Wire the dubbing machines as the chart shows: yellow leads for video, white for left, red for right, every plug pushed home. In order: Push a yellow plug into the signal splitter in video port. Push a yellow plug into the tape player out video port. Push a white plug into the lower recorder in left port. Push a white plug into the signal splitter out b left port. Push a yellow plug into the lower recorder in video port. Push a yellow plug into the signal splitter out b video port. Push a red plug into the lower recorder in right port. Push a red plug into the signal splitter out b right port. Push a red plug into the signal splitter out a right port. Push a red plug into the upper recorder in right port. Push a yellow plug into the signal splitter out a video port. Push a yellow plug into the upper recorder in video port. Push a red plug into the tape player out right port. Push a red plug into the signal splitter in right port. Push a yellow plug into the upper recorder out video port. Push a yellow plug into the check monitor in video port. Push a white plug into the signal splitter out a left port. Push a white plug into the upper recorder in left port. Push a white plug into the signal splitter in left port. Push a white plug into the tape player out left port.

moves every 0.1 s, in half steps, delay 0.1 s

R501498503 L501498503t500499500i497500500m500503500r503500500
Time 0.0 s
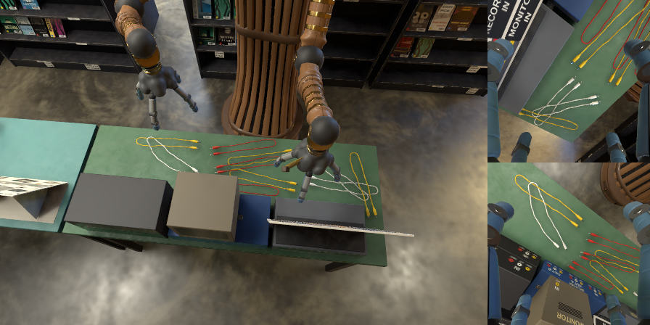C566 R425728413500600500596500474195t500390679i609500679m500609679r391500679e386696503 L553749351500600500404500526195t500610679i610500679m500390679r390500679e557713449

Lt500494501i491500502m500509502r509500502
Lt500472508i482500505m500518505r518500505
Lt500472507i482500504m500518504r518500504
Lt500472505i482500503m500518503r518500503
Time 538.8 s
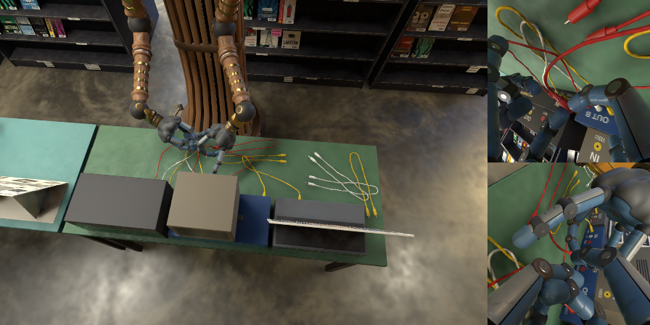C566 R440794403583540461483451415000t500515656i517500679m500476611r483500678e377739531 L451798392434566464567573511005t500512661i616500677m500488661r384500677e473735517

Rt500504494
Rt500504495
Rt500503496
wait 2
R501498503
Rt500502499
hold
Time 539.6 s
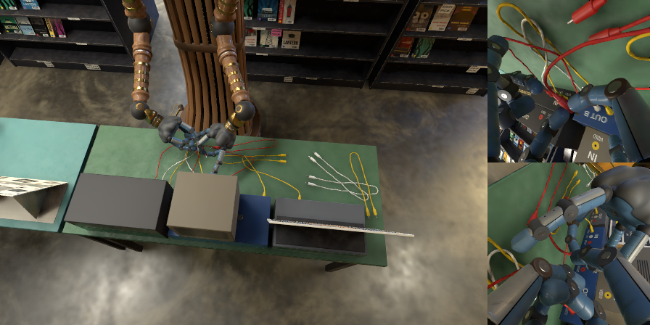C566 R440794403583540461483451414000t500517653i517500679m500475611r483500678e377739531 L451798392435566463567573513005t500512661i616500677m500488661r384500677e471734518

Rt500502499
Rt500502499
Rt500502500
R507502499t500502500
R519506494502502501500
R525508490t500504495
R527508487502502501500
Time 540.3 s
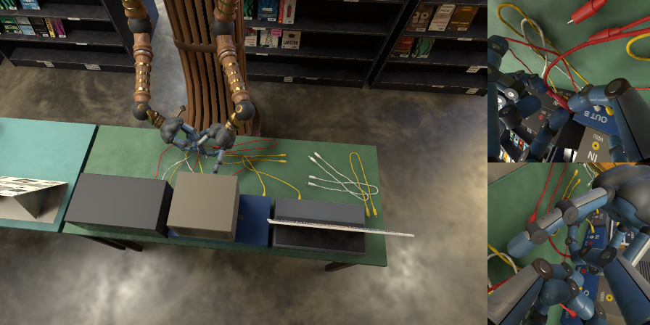C566 R443795402582541460482452414000t500515656i517500679m500476611r483500678e378739530 L451798392435566463567573513005t500512661i616500677m500488661r384500677e471734518

R524510487t500504494
R521508490
R512504495
R505500498
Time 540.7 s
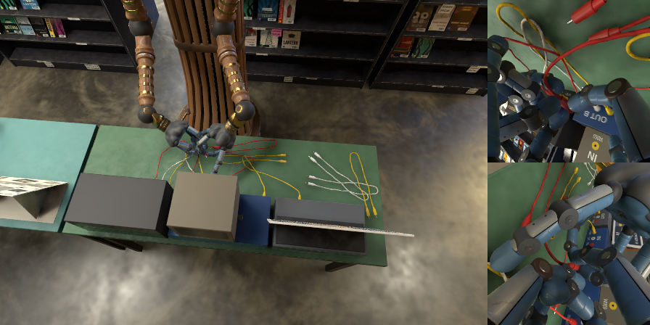C566 R448798399582541460482452414000t500517652i517500679m500476611r483500678e379739526 L451798392435566463567573513005t500512661i616500677m500488661r384500677e471734518

hold
Rt500502499
hold
R499500502t500502499i492500499r507500499
Rt500502499
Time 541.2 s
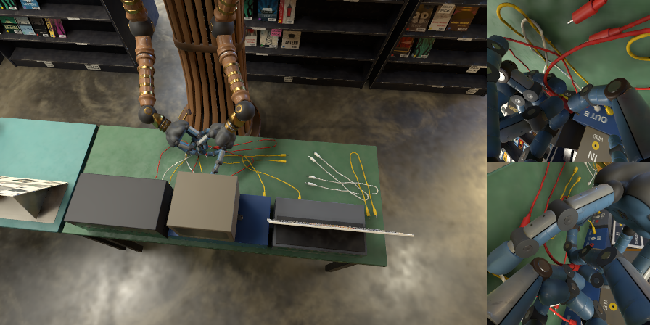C566 R448798399582541460482452414000t500517653i517500679m500476611r483500678e379739526 L451798392435566463567573513005t500512661i616500677m500488661r384500677e471734518

Rt500502500i491500498r508500498
Rt500502500i490500496r508500498
Ri488500494r510501496
Rt500504495i486499492r511501496
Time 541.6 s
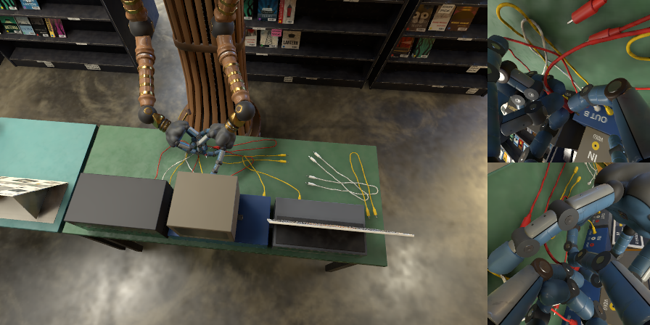C566 R448798399582541460482452414000t500515656i511500679m500476611r489500679e379739526 L451798392435566463567573513005t500512662i616500677m500488661r384500677e471734518

Ri484499490r513502493
Rt500504494r515502491
Rr516502490
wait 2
L502498501t500497498m500505497
Lt500499500m500501500
L503500499t500501500m500499500
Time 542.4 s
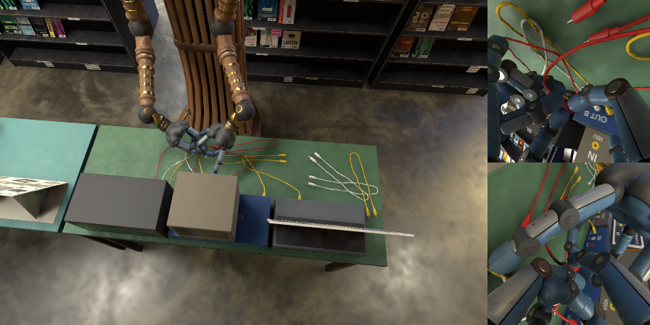C566 R448798399582541460482452414000t500517652i511500679m500476611r490500679e379739526 L451798391435566463567573513005t500512662i616500677m500487661r384500677e471734518

L504498497t500502500m500498500
L507494499t500503500m500497500
L513490500t500504500m500497500
L522484504t500507500i512500493m500493500r488500494
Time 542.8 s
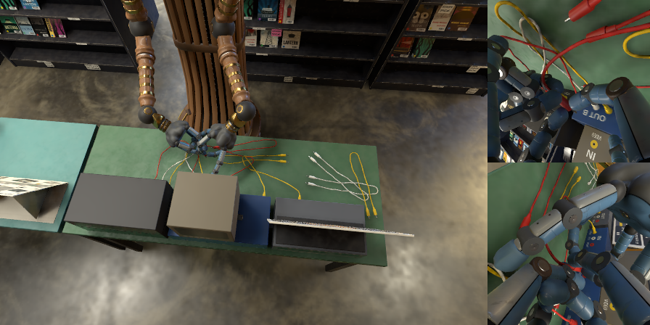C566 R448798399582541460482452414000t500517653i511500679m500475611r490500679e379739526 L452797391435566463567573513010t500515662i616500677m500485661r384500677e472734517

L531478509t500507501i519500489m500493501r481500489
L534472513i520500488r477500486
L533474514i518500488r484500489
L520484510i512500491r489500491
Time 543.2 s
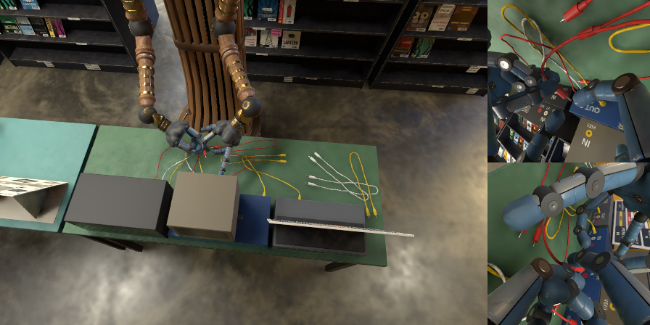C566 R448798399582541460482452414000t500516652i511500679m500476611r490500679e379739526 L459792393435566462567573513024t500522663i635500666m500478662r362500665e472734518

L507494504i507500494e496500496
Lr497500497
Li503500497r497500497
R502498501 L504498502i505500496r494500494
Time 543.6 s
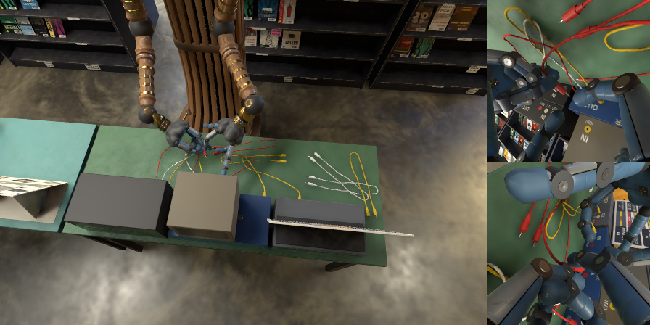C566 R448798399582541460482452414000t500517652i511500679m500476611r490500679e379739526 L460791393435566463567573513025t500523663i642500661m500478662r361500663e471734518

R504496502500504509500 L524494505505508498500
R506494501503508517500 L547488508511516496500i503500497
R511494496502512523500 L564484505513522496500
R513494493502514528500 L570484504516526495500
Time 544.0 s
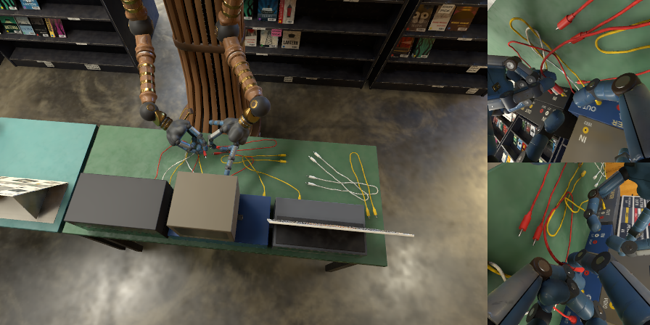C566 R448797398577548457483452414000t500517652i511500679m500476611r490500679e379739528 L467789395434569471569571511025t500523663i646500658m500478662r360500663e477736514

R514494489502514528500 L571488502517528493500
R516494486502514528500 L565492499517528493500
R519494485501516530500 L557494493517528493500
R518496482503516530500 L554496487518528491500
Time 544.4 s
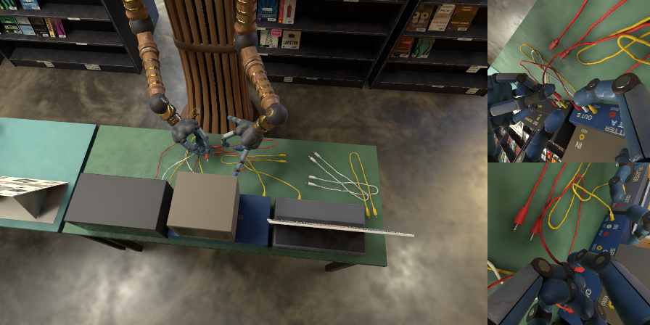C566 R451797395560563451484449415000t500516653i511500679m500476611r490500679e379739529 L481788395434575494574567505025t500523663i646500657m500478662r360500663e497739502

R519496480504514529500 L548498484517528493500
R521496477502514528500 L546500480517528493500
R522498473501516530500 L541500480517528493500e590472418
R524504470503516530500 L538500481517526493500
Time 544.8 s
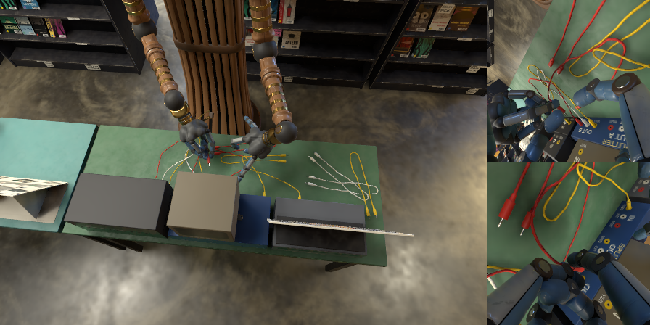C566 R455797389539575446486447416000t500517652i511500679m500476611r490500679e382739523 L492788392439578518579562497025t500523663i646500657m500478662r360500663e518737485

R530514462503514530500 L533502483515524492500
R535522453504514529500 L527504482513522493500
R537528445504516529500 L521504486512518495500
R536530442502514528500 L513502488508512497500
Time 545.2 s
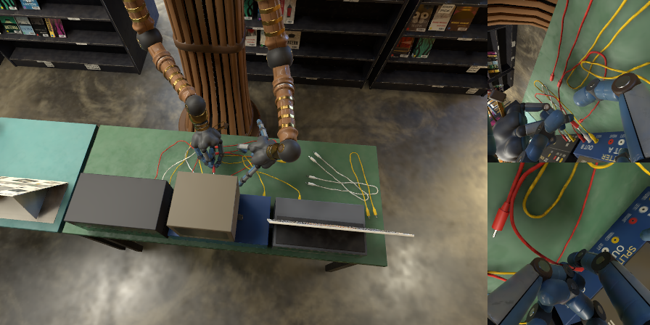C566 R461802379515582445488446417000t500517652i511500679m500476611r490500679e390739507 L500789388448577537580559490025t500523663i646500657m500478662r360500663e532730468

R526528444502512528500 L504500496504506497500
R514522449502512523500
R504512455500508513500 L498498504498500499500
R497506465
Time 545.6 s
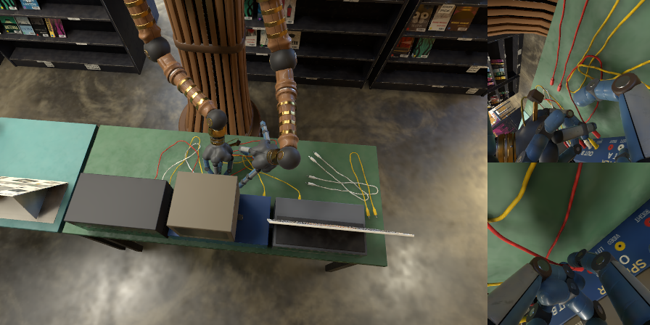C566 R466808366494583445491444417000t500517653i511500679m500475611r490500679e403734487 L501790387451577542581558488025t500523663i646500657m500478662r360500663e535726462

R495502479
hold
hold
hold
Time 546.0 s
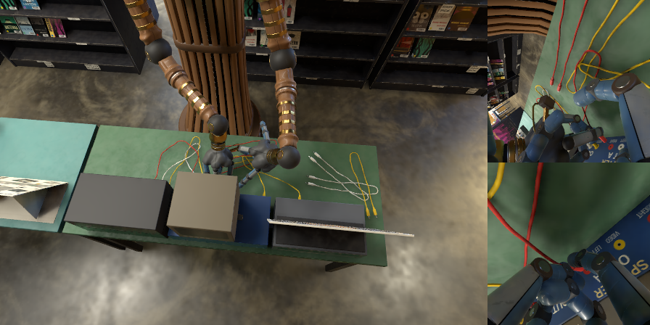C566 R466808362493583445491444417000t500516652i511500679m500476611r490500679e406731482 L501790387451577542581558488025t500523663i646500657m500478662r360500663e534727463

R500498500
R500496496
R498496495
R498496495
R497498496
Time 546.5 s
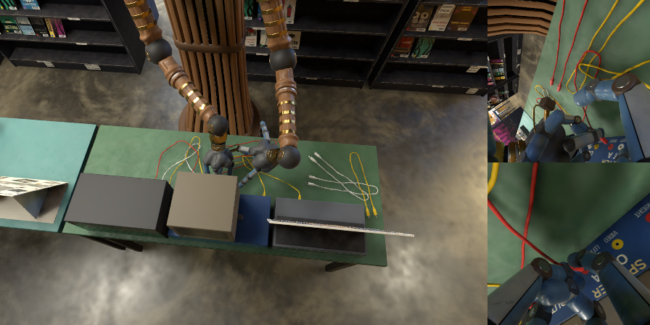C566 R466808361494583445491444417000t500517652i511500679m500476611r490500679e406731481 L501790387451577542581558488025t500523663i646500657m500478662r360500663e535727463

R497498496
R497500496
R497500496
hold
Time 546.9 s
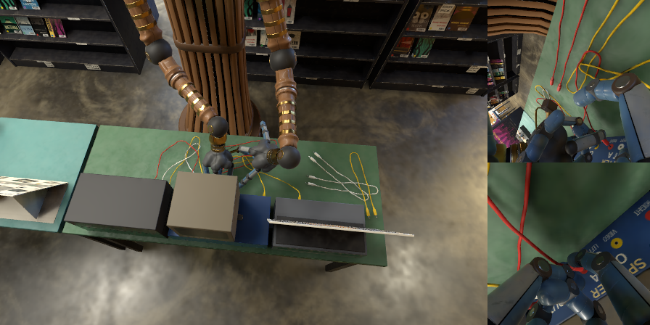C566 R466808360494583445491444417000t500517652i511500679m500475611r490500679e407731480 L501790387451577542581558488025t500523663i646500657m500478662r360500663e534727463

hold
hold
R497498496
R499498493
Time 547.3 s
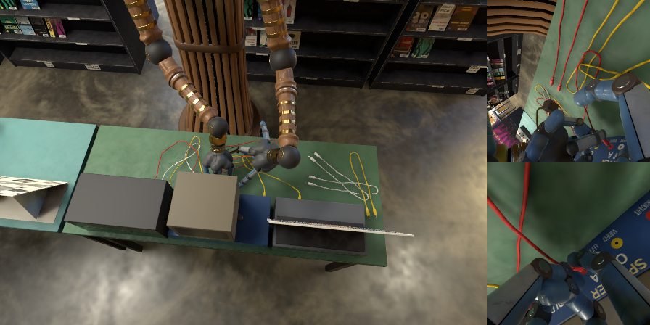C566 R466808359494583445491444417000t500516652i511500679m500476611r490500679e407730480 L501790387451577542581558488025t500523663i646500657m500478662r360500663e535727463

R498496490
R499496488500500500500
R498496490
R496494489
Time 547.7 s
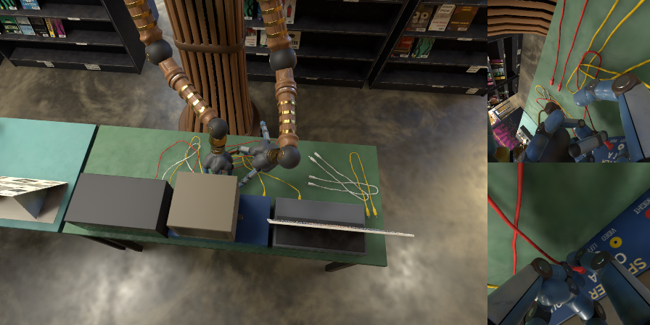C566 R466809358493583445491445417000t500517652i511498679m500476611r490498679e407730478 L501790387451577542581558488025t500523663i646500657m500478662r360500663e535727463

R495494488
R496496487
R495496484 L499498502
R496494482
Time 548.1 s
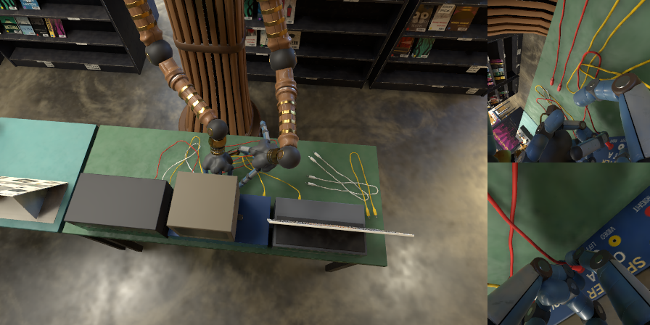C566 R465808357493584445491445417000t500517652i511495678m500476611r490495678e408729477 L501790387451577541581558488025t500523663i646500657m500478662r360500663e535726462

R495494484
R496496487
R496496487
Rt500502500i493509497r506508496
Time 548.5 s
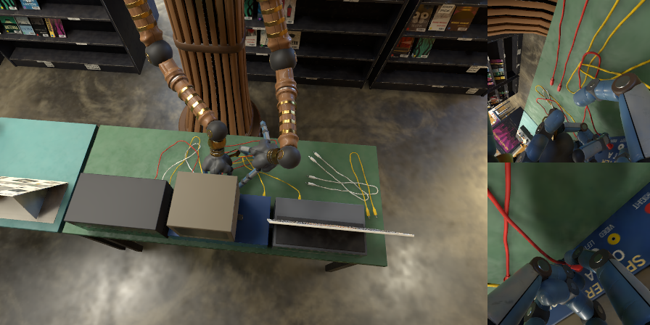C566 R465808355493584446491445417000t500517653i510494678m500475611r490494678e408729476 L501790387451577541581558488025t500523663i646500657m500478662r360500663e535726462

Rt500503497i489512494r509512494
Ri485512491r512512492
Rr516511490
Ri484511490r515511490
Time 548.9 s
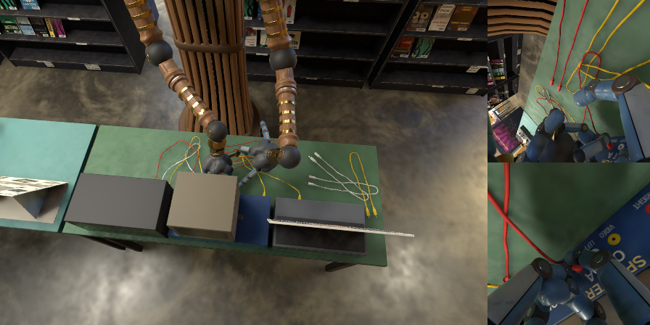C566 R465808355493584446491445417000t500517652i510495678m500476611r490496678e408728475 L501790387451577541581558488025t500523663i646500657m500478662r360500663e535726462

Ri484511490
R498494495
R500496500
R502496505
R503498513
